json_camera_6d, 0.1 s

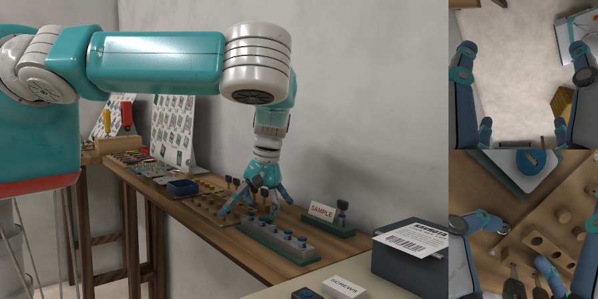R 76 142 843, -11 95 30, -51 -31 80, 54, tips 0 -39 115, 96 0 108, 0 29 111, -96 0 109. L -711 -165 1261, 0 98 18, 96 5 -26, 126, tips 0 73 123, 73 0 123, 0 -73 123, -73 0 123. Base. Camera 294, 0 -98 -18
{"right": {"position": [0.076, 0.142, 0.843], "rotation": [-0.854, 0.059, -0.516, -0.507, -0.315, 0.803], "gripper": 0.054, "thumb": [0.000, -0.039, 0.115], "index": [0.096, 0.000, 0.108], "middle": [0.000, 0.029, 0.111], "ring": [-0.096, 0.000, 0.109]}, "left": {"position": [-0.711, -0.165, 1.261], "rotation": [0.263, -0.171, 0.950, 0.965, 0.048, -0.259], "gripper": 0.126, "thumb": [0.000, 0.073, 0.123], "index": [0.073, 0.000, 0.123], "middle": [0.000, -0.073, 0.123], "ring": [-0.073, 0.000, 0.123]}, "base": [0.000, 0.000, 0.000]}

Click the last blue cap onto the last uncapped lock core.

{"right": {"position": [0.069, 0.139, 0.856], "rotation": [-0.850, 0.065, -0.523, -0.512, -0.338, 0.790], "gripper": 0.039, "thumb": [0.000, -0.015, 0.107], "index": [0.097, 0.000, 0.109], "middle": [0.000, 0.029, 0.111], "ring": [-0.096, 0.000, 0.109]}, "left": {"position": [-0.712, -0.164, 1.263], "rotation": [0.263, -0.169, 0.950, 0.965, 0.047, -0.259], "gripper": 0.126, "thumb": [0.000, 0.073, 0.123], "index": [0.072, 0.000, 0.123], "middle": [0.000, -0.073, 0.123], "ring": [-0.073, 0.000, 0.123]}, "base": [0.000, 0.000, 0.000]}
